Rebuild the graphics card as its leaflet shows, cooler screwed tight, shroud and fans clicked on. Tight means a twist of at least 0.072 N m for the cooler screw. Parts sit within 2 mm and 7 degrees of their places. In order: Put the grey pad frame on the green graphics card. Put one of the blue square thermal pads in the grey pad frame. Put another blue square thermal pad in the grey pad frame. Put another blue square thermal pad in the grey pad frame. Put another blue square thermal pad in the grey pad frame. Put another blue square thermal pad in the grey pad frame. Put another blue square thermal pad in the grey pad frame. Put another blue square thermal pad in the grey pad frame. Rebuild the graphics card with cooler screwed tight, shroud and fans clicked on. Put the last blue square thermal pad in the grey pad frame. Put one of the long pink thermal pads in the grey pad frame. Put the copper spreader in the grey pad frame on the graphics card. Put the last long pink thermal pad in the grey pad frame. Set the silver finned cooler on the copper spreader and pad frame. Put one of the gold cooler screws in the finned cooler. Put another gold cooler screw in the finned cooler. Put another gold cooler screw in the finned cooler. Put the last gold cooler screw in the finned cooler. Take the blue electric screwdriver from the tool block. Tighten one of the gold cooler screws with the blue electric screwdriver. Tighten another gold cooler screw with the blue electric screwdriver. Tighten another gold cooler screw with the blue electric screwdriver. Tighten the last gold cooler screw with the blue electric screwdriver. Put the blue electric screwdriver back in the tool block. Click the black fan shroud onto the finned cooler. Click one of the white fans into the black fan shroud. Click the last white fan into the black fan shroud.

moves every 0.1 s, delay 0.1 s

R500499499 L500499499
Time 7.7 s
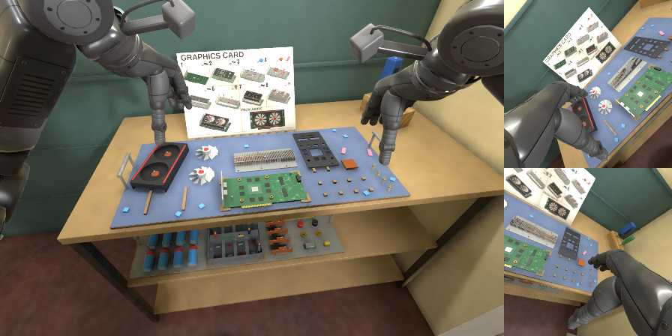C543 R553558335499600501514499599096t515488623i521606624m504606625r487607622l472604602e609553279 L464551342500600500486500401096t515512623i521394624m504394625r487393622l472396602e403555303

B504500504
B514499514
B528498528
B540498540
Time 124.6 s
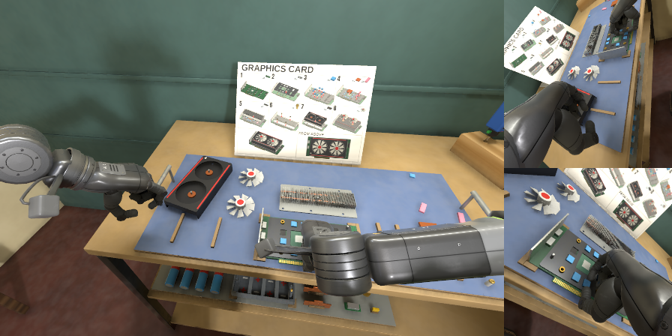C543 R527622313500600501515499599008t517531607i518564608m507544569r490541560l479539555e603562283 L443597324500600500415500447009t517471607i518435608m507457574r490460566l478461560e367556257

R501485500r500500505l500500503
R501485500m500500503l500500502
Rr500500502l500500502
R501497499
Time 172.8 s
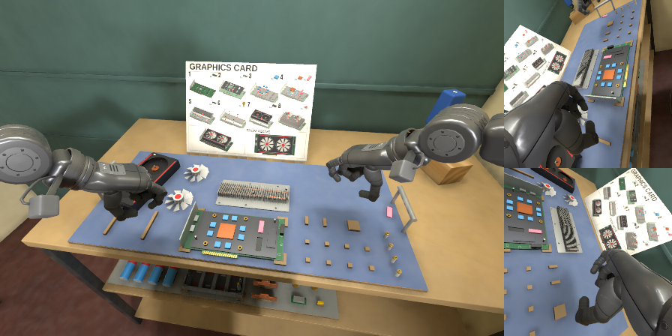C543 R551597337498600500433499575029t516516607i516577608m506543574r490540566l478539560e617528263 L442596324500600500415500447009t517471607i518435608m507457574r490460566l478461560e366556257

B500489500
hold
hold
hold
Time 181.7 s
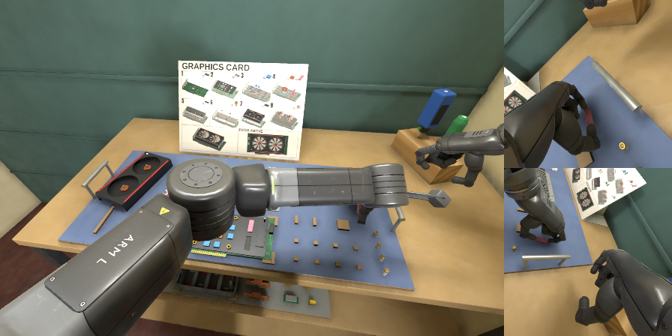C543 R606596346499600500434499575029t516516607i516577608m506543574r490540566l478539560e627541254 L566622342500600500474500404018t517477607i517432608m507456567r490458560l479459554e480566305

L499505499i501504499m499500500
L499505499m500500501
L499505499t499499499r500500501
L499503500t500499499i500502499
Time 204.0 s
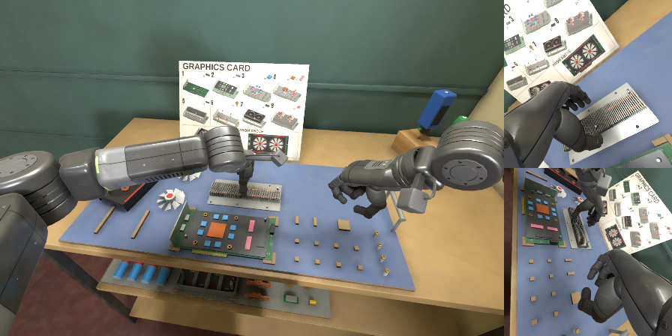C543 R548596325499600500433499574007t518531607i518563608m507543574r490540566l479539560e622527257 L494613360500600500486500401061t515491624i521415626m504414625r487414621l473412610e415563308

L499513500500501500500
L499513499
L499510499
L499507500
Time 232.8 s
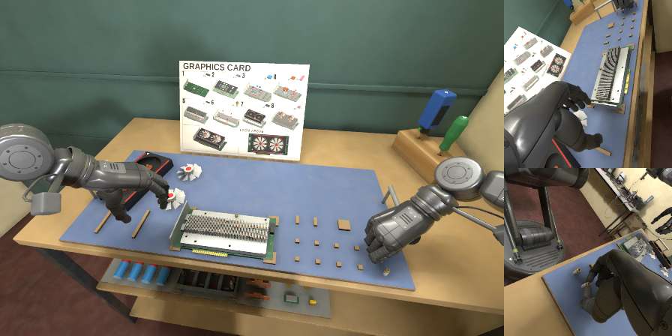C543 R569622309492600496407491463000t517534606i519556608m506543570r490541562l479539556e626553259 L442597325500600500415500447058t515490624i521417626m504417625r488416622l473415609e367551257

R500492499l500500501
R500491499
R500491499m500500501
R501492499
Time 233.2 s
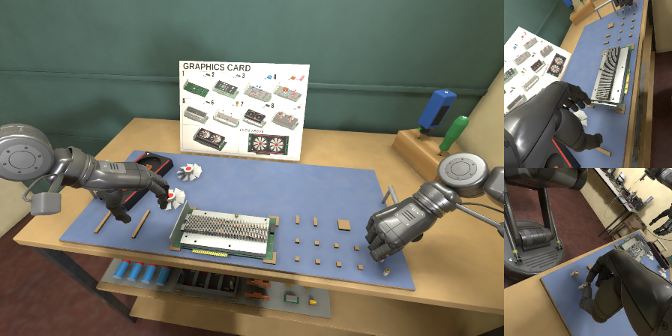C543 R569619309492600496407491463000t517534606i519556608m506543571r490541563l479539557e626552258 L442597325500600500415500447058t515490624i521417626m504417625r488416622l473415609e367551257

hold
R500498499
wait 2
R499493499e500494500
R496487500500501501500
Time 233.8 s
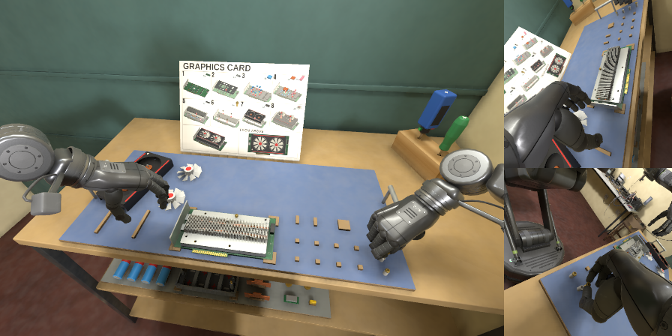C543 R569618309492600496407490463000t517534606i519556608m506543571r490541563l478539557e626552258 L442597325500600500415500447058t515490624i521417626m504417625r488416622l473415609e367551257

R486484501501503501500
R474486501500506500500
R459491503500508500500e491494514
R448496505500509500500e487494520
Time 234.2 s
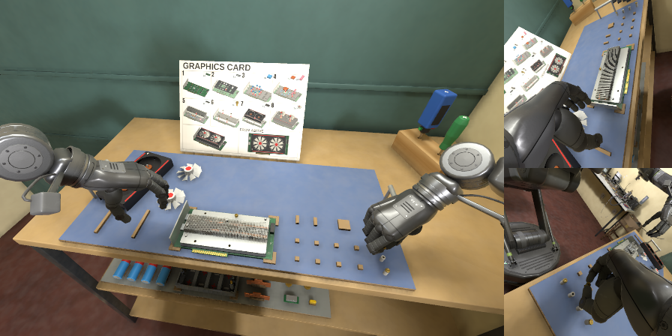C543 R562613310491600496406490468000t517534606i519556608m506543571r490541563l478539557e625549260 L442597325500600500415500447058t515490624i521417626m504417625r488416622l473415609e367551257

R441499505500510500500e483495524
R440499505500510500500e481496525
R440499504501510501500e477493527
R441499504501511501500
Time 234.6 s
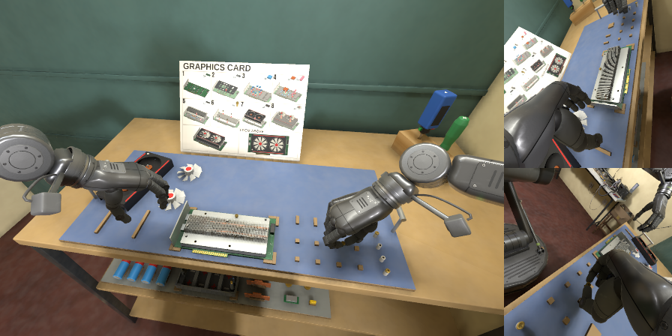C543 R539613312491600497402491481000t517534606i519556608m506543571r490541563l478539557e617547271 L442597326500600500415500447058t515490624i521417626m504417625r488416622l473415609e367551257

R442498504501511501500
R442499504500510500500e467489529
R441499504500510500500e461484530
R441499505501511500500e457480528
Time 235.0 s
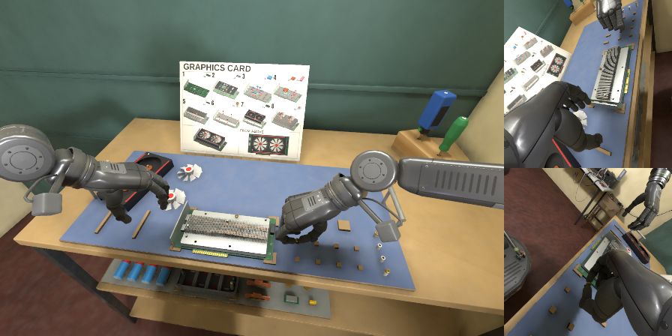C543 R515613314491600498401491495000t517534606i519556608m506543571r490541563l478539557e604542282 L442597326500600500415500447058t515490624i521417626m504417625r488416622l473415609e367551257

R441498505501511501500e451478526
R444499504501510501500
R452503503501509501500t500500501
R463507502501508501500
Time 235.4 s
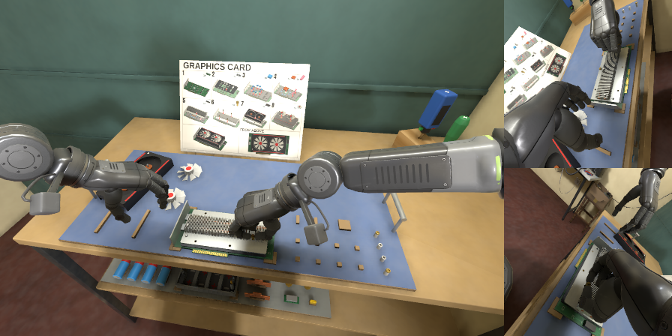C543 R492612316490600500401490509000t517534606i519556608m506543571r490541563l478539557e585534291 L442597325500600500415500447058t515490624i521417626m504417625r488416622l473415609e367551257

R479509502
R492510500501502500500t500501500i500499500
R499507500
hold
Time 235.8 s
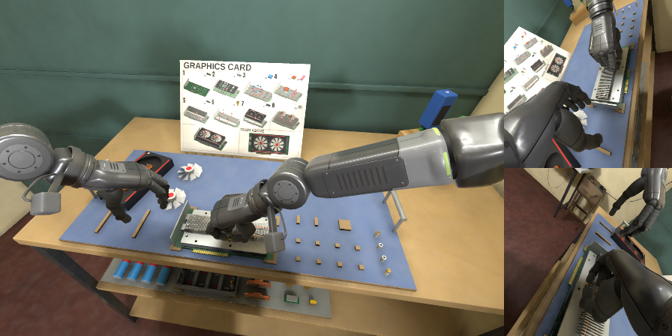C543 R485617317490600501402490514000t517534607i519556608m506543571r490541563l478539557e578533293 L442597325500600500415500447058t515490624i521417626m504417625r488416622l473415609e367551257

Ri500498499
hold
Rt500502499
R501500498
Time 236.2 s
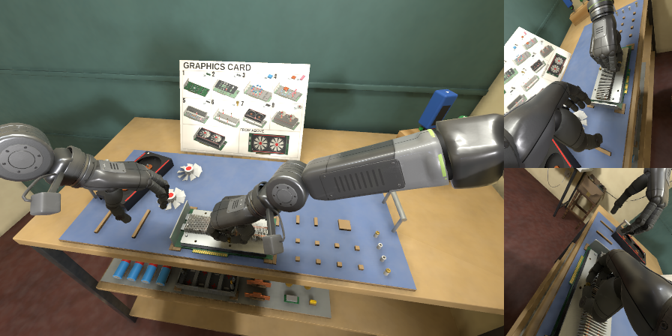C543 R484617317490600501402490514000t517534607i519556608m506543571r490541563l478539557e578533293 L442597325500600500415500447058t515490624i521417626m504417625r488416622l473415609e367551257

R501502498
R501503498
R501504499
R501503499
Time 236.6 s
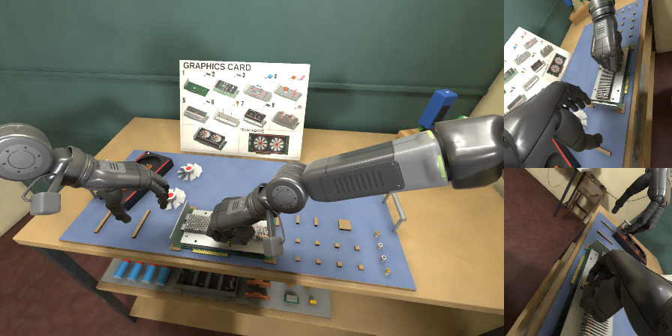C543 R484618317490600501402490514000t517535606i519556608m506543571r490541563l478539557e577533294 L442597325500600500415500447058t515490624i521417626m504417625r488416622l473415609e367551257

R501502499
hold
R500500499
hold
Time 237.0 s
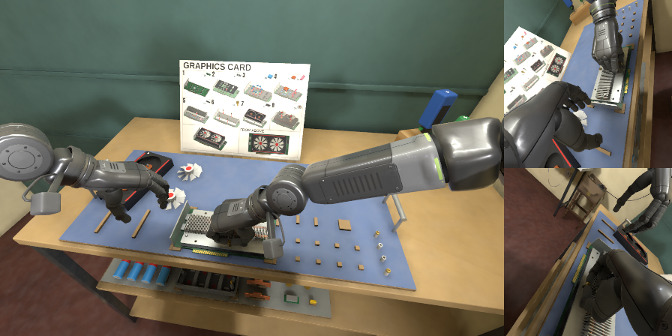C543 R484619317490600501402490514000t517535606i519556608m506543571r490541563l478539557e577534294 L442597325500600500415500447058t515490624i521417626m504417625r488416622l473415609e367551257

hold
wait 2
R502499499
R502501499
R501502499
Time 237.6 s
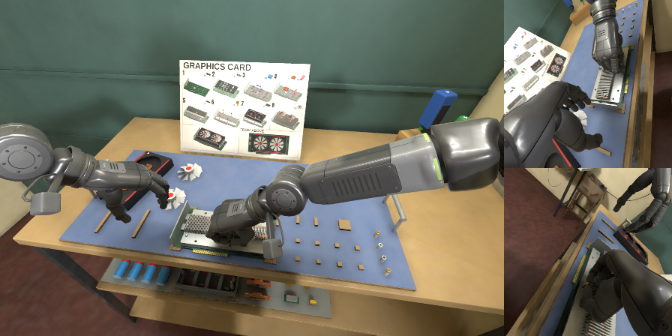C543 R484619317490600501402490514000t517535606i519556608m506543571r490541563l478539557e577534294 L442597325500600500415500447058t515490624i521417626m504417625r488416622l473415609e367551257

R500503499
R500503499
hold
Rt500501500i500499500
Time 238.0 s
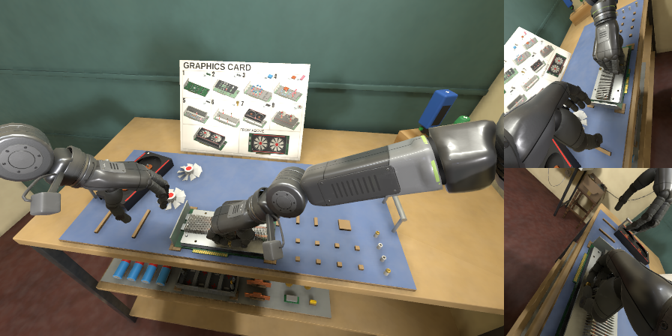C543 R484621317490600501402490514000t517535606i519556608m506543571r490541563l478539557e577535294 L442597325500600500415500447058t515490624i521417626m504417625r488416622l473415609e367551257

hold
Rt500499500i500501500
Rt500498500
Rt500497500i500502499
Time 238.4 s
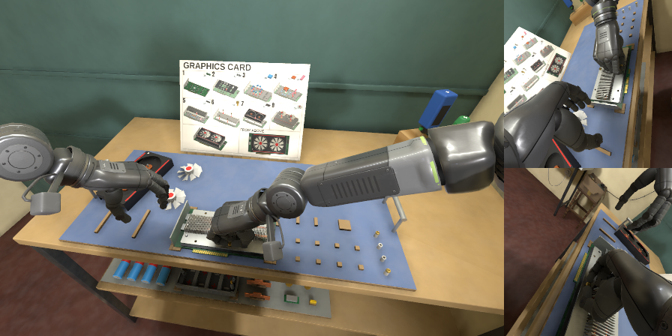C543 R484621317490600501402490514001t517534606i519557608m506543571r490541563l478539557e577535294 L442597325500600500415500447058t515490624i521417626m504417625r488416622l473415609e367551257

Rt500497500i500503500
Ri499505500m500500501r500500501l500500501
Rt500501500m500500502
Rt500501500r500500502l500500502
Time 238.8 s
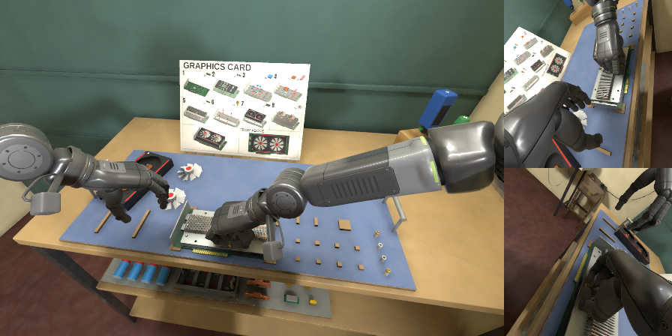C543 R484621317490600501402490514006t517531606i518560608m506543572r490541564l478539558e577535294 L442597325500600500415500447058t515490624i521417626m504417625r488416622l473415609e367551257

R501496499m500500502e497497500
R501493499r500499501e499495499
R501488499r500499501e501493498
R501487499e502494498
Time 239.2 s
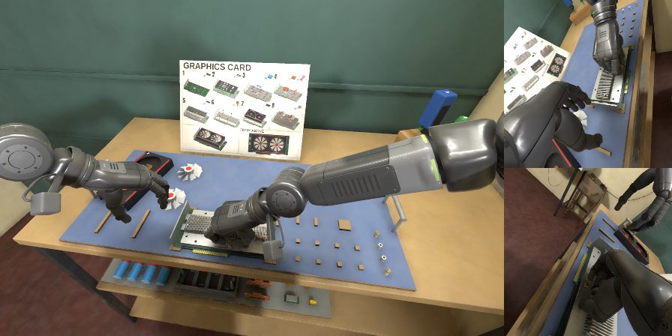C543 R484620317490600501402490514005t517532606i518562608m506543574r490541565l478539559e577533294 L442597325500600500415500447058t515490624i521417626m504417625r488416622l473415609e367551257

R501490499e502494498
hold
R501498499
hold
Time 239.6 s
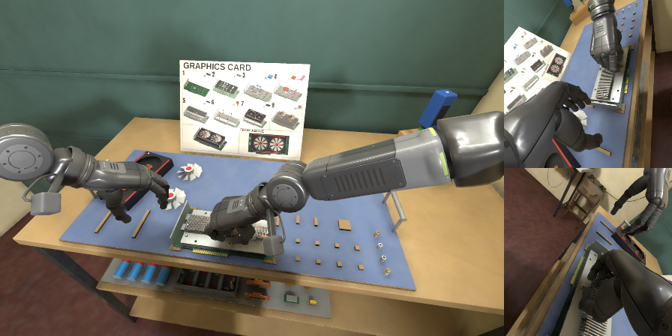C543 R485617316490600501402490514005t517532606i518562608m506543574r491540566l478539559e577532293 L442597325500600500415500447058t515490624i521417626m504417625r488416622l473415609e367551257

hold
R506493498500498500500t501499500i500501500
R514488497500496500500
R527489495500492500500
R540495492500489500500e541521488
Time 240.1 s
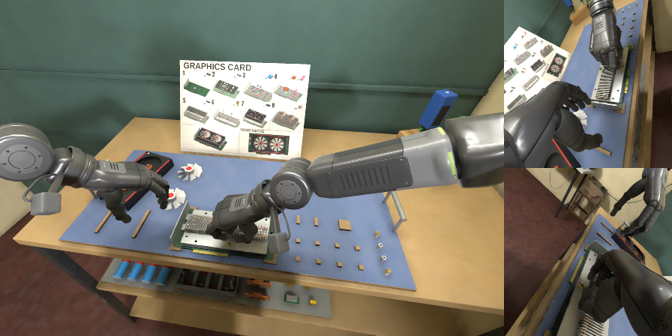C543 R488614316490600501401490511006t518532606i518563608m506543574r491540566l478539559e585534291 L442597325500600500415500447058t515490624i521417626m504417625r488416622l473415609e367551257

R552499490500486500500e551527481
R559499489500485500500e550525476
R562500488499484500500e547524473
R563499488499483500500e542519471
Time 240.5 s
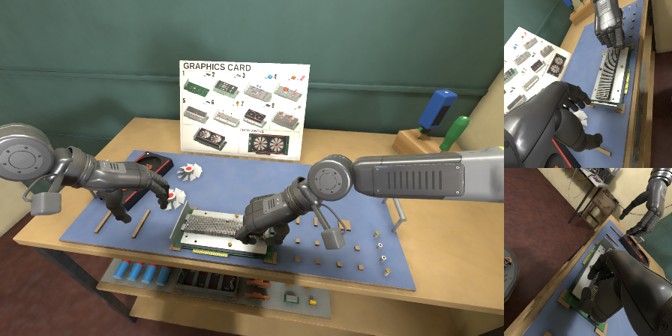C543 R511613312490600499401490490007t518531606i518563608m506543574r491540566l478539559e604544283 L442597325500600500415500447058t515490624i521417626m504417625r488416622l473415609e367551257

R563499487499483500500e536515471
R563498488500483500500e531509471
R563499488500483499500e527507472
R563499488499483499500e523505473
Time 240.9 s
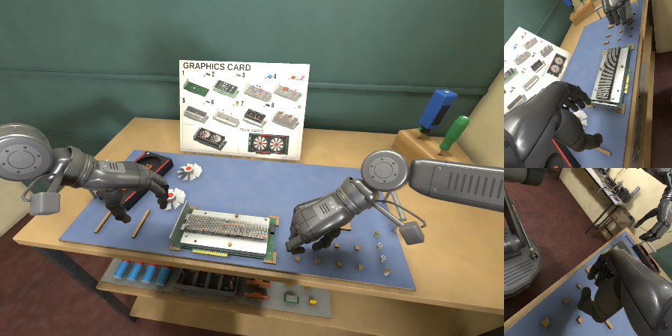C543 R536613307490600497406490467007t518531606i518563608m506543574r491540566l478539559e618548271 L442597325500600500415500447058t515490624i521417626m504417625r488416622l473415609e367551257

R564500488499483499500e519504476
R562500488499483500500e516502478
R556503489499485499500e513502481
R546505491500487499500e509502486
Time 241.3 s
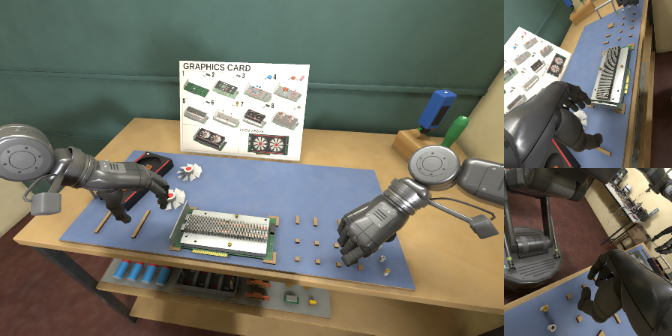C543 R558613303491599495414490449007t518531606i518563608m506543574r491540566l478539559e625550261 L442597325500600500415500447058t515490624i521417626m504417625r488416622l473415609e367551257

R529510494500491499500e504504494
R514514497e500505500
R504511499
hold
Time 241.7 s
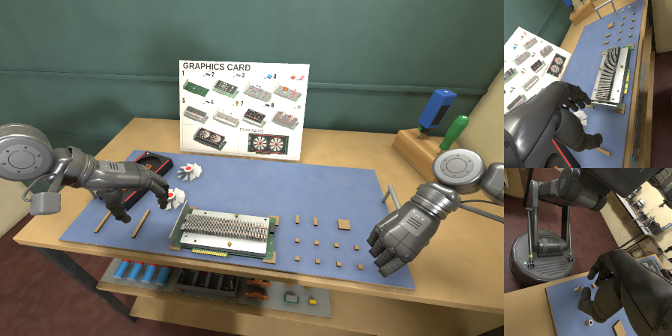C543 R568618301492599494420490441007t518531606i518563608m506543574r491540566l478539559e626552259 L442597325500600500415500447058t515490624i521417626m504417625r488416622l473415609e367551257

hold
hold
R500504500
R500510500500499500500
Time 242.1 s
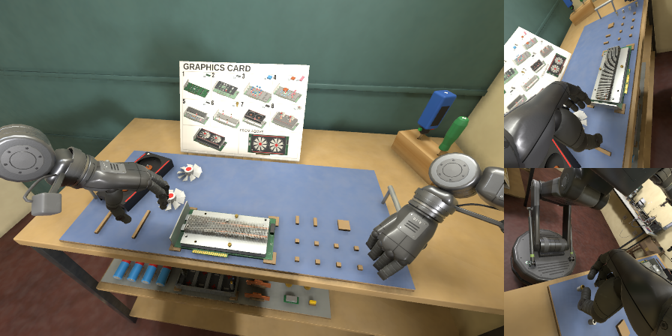C543 R568620302492600494420490441007t518531606i518563608m506543574r491540566l478539559e626552260 L442597326500600500415500447058t515490624i521417626m504417625r488416622l473415609e367551257

R501511500
R501508500
R500505500
R500503499
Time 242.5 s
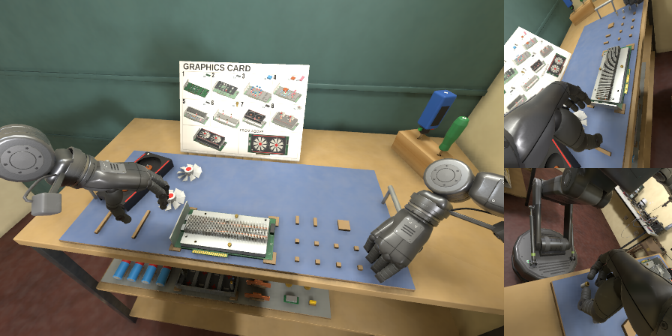C543 R568623302492600494420490440007t518531606i518563608m506543574r491540566l478539559e625554261 L442597326500600500415500447058t515490624i521417626m504417625r488416622l473415609e367551257

hold
hold
Rt499503500i500497500
Rt500505500i501495500
hold
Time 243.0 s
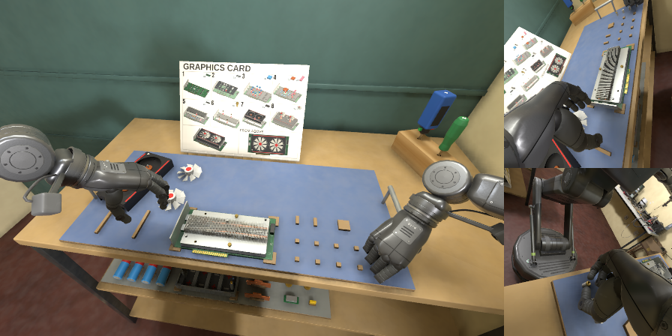C543 R568624302492600494420490440003t517534606i518561608m506543574r491540566l478539559e625554261 L442597326500600500415500447058t515490624i521417626m504417625r488416622l473415609e367551257

Ri500496500
Rt500501500
Rt500497500i500499500
Rt500498499i500499499m500500499r500500499l501500499
Rm500500498r500500498l501500498
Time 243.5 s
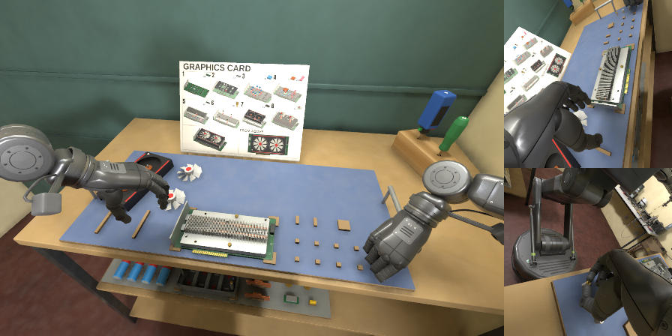C543 R568624302492600494420490440001t518535606i518558608m506543574r491540566l478539559e625554261 L442597326500600500415500447058t515490624i521417626m504417625r488416622l473415609e367551257

Rt500501499i500497499m500500497
Rt500501500r499501498l500500498
hold
Rt500501500
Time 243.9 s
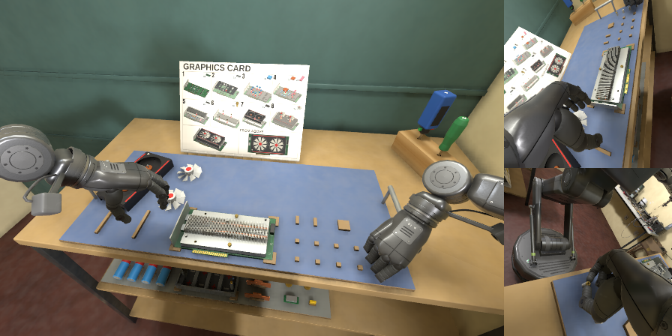C543 R568624302492600494420490440000t518534606i519556608m506543571r490540564l479539557e625554261 L442597326500600500415500447058t515490624i521417626m504417625r488416622l473415609e367551257

Rr500500499
Rm500501499
hold
R500498499
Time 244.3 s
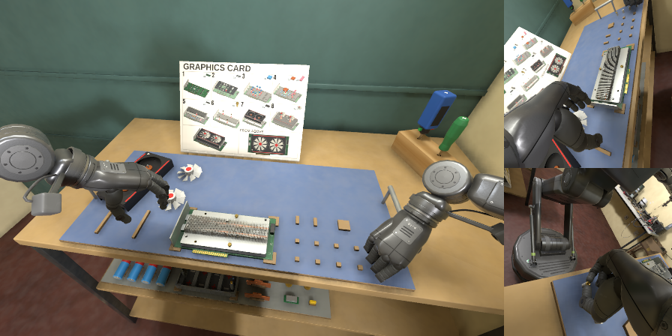C543 R568624302492600494420490440000t518535606i519556608m506544570r490541563l479539557e625554261 L442597326500600500415500447058t515490624i521417626m504417625r488416622l473415609e367551257

R500496499
R500494499m500500501
R500493499
R500492499i500499500
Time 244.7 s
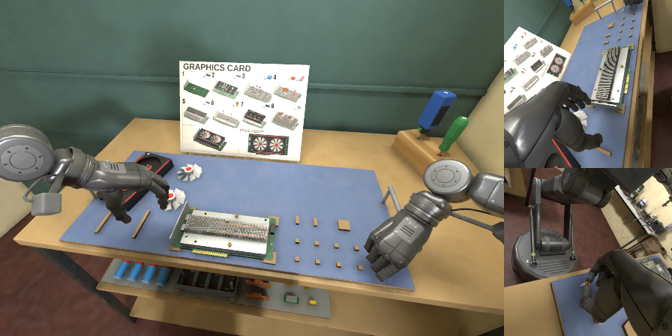C543 R568622302492600494420490440000t518535606i519556608m506544571r490541563l479539557e625554260 L442597326500600500415500447058t515490624i521417626m504417625r488416622l473415609e367551257

R501491499
R501491499
R500492499i500498499
hold
